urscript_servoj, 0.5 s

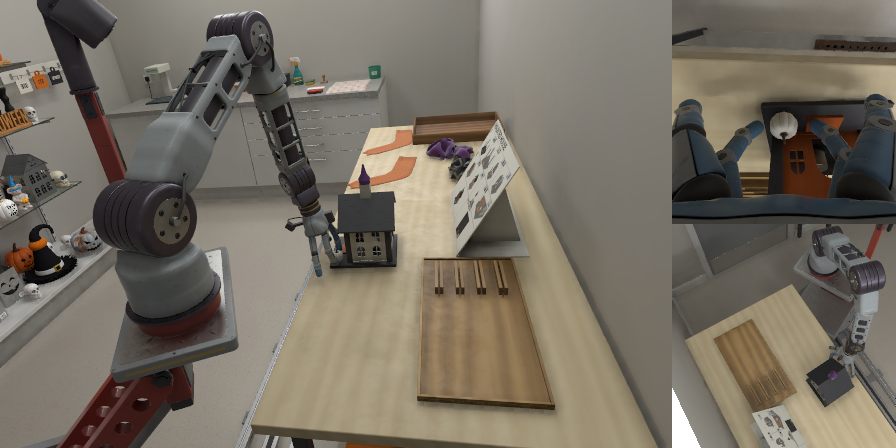R joints -48 51 117 -63 14 43, 554 328 30, 22 -9 -97, 39 92 1, 126, tips 18 -95 136, 18 93 137, -18 40 148, -18 -34 148. Torso joints 558. Base. Camera 358 -757 702, 18 87 -46, 96 -26 -12
servoj([-0.8404, 0.8903, 2.0506, -1.0985, 0.2515, 0.7448])
rq_move(0)
set_thumb([0.018, -0.095, 0.136])
set_index([0.018, 0.093, 0.137])
set_middle([-0.018, 0.040, 0.148])
set_ring([-0.018, -0.034, 0.148])
set_torso([0.558])
set_base([0.000, 0.000, 0.0000])

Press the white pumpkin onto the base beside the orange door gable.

servoj([-0.8462, 0.8735, 2.0593, -1.0630, 0.2572, 0.7141])
rq_move(1)
set_thumb([0.018, -0.094, 0.136])
set_index([0.018, 0.092, 0.137])
set_middle([-0.018, 0.032, 0.149])
set_base([0.000, 0.000, 0.0002])
